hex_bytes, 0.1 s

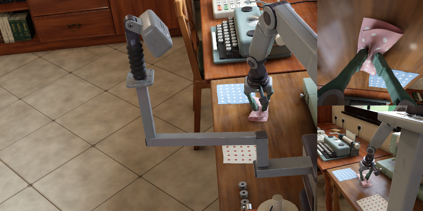R 201 1017 1480, 5 97 25, -98 0 21, 15. Camera 1035, -8 55 83, 99 14 0

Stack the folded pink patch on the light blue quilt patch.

7FD7DD8007F77FF7FCEC2
